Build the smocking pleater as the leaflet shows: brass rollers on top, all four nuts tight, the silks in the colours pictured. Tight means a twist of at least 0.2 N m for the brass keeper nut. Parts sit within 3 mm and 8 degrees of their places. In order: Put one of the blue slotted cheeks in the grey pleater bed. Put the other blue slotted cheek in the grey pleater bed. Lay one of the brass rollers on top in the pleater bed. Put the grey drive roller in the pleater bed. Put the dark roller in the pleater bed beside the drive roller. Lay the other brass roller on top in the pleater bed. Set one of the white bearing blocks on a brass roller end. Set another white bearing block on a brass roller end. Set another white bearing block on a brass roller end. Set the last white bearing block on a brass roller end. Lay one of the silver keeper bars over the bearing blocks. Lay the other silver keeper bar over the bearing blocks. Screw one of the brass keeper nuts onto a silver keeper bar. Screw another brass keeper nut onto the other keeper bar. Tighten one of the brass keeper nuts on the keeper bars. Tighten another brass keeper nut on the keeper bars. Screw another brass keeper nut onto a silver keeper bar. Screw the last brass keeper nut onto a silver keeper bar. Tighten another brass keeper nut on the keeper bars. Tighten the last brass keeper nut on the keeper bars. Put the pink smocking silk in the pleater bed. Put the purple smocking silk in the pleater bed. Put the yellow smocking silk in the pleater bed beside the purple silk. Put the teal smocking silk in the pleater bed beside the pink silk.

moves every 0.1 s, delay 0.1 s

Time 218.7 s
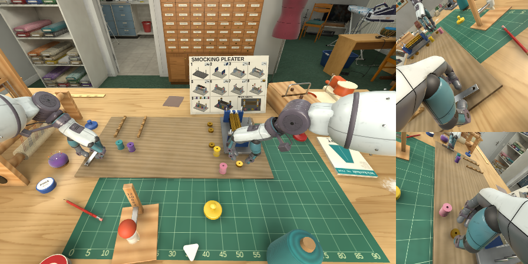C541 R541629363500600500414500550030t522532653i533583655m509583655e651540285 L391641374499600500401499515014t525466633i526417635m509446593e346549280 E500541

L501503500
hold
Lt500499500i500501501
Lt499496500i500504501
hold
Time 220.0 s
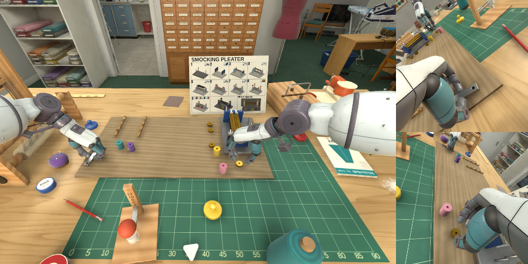C541 R541629363500600500414500550030t522532653i533583655m509583655e650540286 L391642374499600500401499515004t524461634i527427636m509446593e346549281 E500541

Lt501487494i502512493
Li502511494m500500496
Lt501487495i502512494m500500496
L500498500m500500496
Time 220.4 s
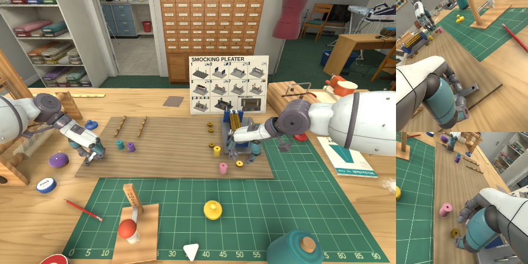C541 R541629363500600500414500550030t522532653i533583655m509583654e651540285 L391642374499600500401499515002t524459632i527428634m509446588e346549281 E500541

L500495500t502487495m500500496
L500491501i503513494m500500496
L500488501
L503483501500499500500i502513493m500500496
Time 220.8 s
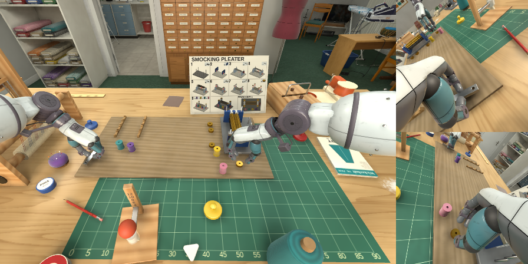C541 R541629363500600500414500550030t522532653i533583655m509583654e651540285 L391640374499600500401499515001t524459633i528428635m509446583e346549280 E500541

L508477502500498500500e498490499
L520476507500494500500e500489502
L535483513499489500500m500498499e504492507
L548490518499485500500e507495510
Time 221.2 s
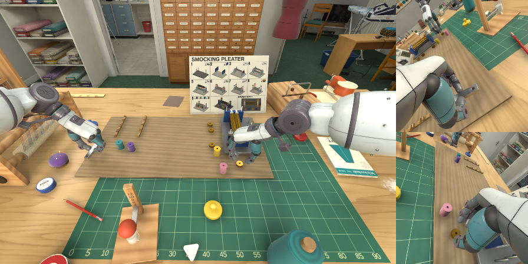C541 R541629363500600500414500550030t522532653i533583655m509583654e651540285 L396631376499600500400499509002t524459633i527428636m509446579e345545280 E500541

L553492520500483500500e509495514
L555492521501483499500e510493515
L554492520501483499500e511492516
L555492519501483499500e513492518
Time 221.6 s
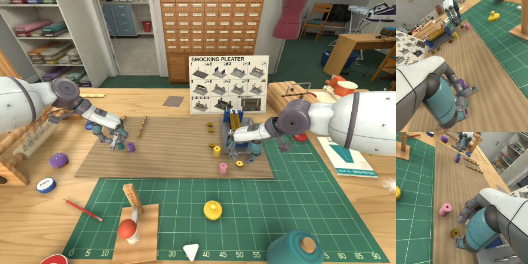C541 R541629363500600500414500550030t522532653i533583655m509583654e651540285 L417629384499600499401499486002t524459633i527428636m509444579e349543285 E500541

L554490519501482500500e515489520
L554490520501482500500e517487521
L554491520501483500500e520484523
L554492520501483499500e523481524
